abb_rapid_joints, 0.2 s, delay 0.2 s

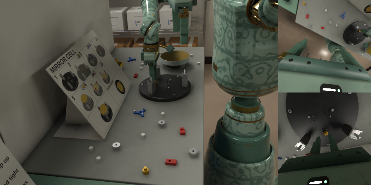R joints 95 16 -107 100 -119 87 -104, 414 -26 63, 0 0 -100, 28 96 0, 27. L joints 145 64 -111 119 164 -125 98, 353 298 343, 0 0 -100, 0 -100 0, 110. Torso joints 368. Base. Camera 494 1086 587, -1 -88 -48, -100 5 -8
T_ROB_R: MoveAbsJ [94.9,15.6,-106.9,100.4,-119.1,87.1,-104.1], vmax, fine, tool0;
T_ROB_R: g_MoveTo 26.9;
T_ROB_L: MoveAbsJ [145.2,63.9,-111.5,119.4,163.9,-125.4,98.4], vmax, fine, tool0;
T_ROB_L: g_MoveTo 110.0;
Set_torso [368.3];
Set_base [0.0,0.0,0.0];

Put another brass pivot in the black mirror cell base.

T_ROB_R: MoveAbsJ [97.2,28.6,-106.1,100.5,-117.4,88.8,-97.2], vmax, fine, tool0;
T_ROB_R: g_MoveTo 30.9;
T_ROB_L: MoveAbsJ [145.3,64.0,-111.5,119.5,163.9,-125.4,98.4], vmax, fine, tool0;
